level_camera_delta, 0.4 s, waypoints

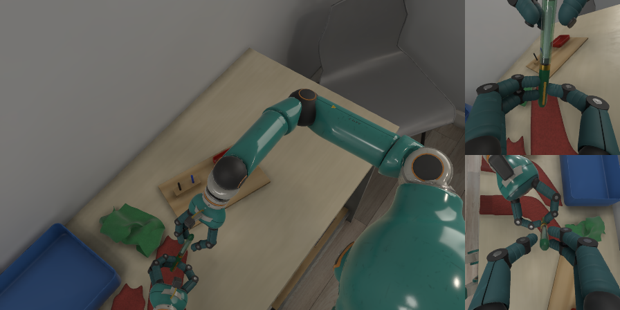R -142 1042 423, -44 84 -31, -76 -17 63, 16, tips 0 -17 146, 12 16 147, -12 16 147. L -186 1120 404, 5 34 94, 90 40 -19, 7, tips 0 14 129, 12 -11 130, -12 -11 130. Base. Camera 2010, -3 84 54, 100 4 0

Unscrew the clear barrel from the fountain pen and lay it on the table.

R497499499453587469501t500500500i500500500m500501500 L500499500500500499493t500487491i500510494m500509495 B500500500
